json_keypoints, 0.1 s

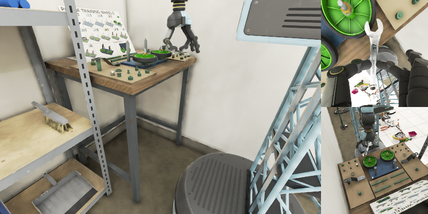R 466 -208 884, -7 -5 -100, -73 -68 8, 9, tips 0 -19 159, 30 94 176, 0 14 161, -30 95 176. Base. Camera 146 586 1012, 40 -78 -49, -88 -48 3
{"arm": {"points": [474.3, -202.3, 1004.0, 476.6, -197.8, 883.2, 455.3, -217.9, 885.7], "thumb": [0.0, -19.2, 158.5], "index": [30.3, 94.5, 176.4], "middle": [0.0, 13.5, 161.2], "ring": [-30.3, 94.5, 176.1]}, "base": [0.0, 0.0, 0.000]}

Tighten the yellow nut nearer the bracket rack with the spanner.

{"arm": {"points": [473.6, -216.8, 1003.9, 472.3, -215.6, 883.5, 460.1, -231.4, 885.1], "thumb": [0.0, -10.2, 153.5], "index": [30.3, 95.2, 175.9], "middle": [0.0, -1.8, 151.8], "ring": [-30.3, 95.2, 175.7]}, "base": [0.0, -0.1, 0.000]}
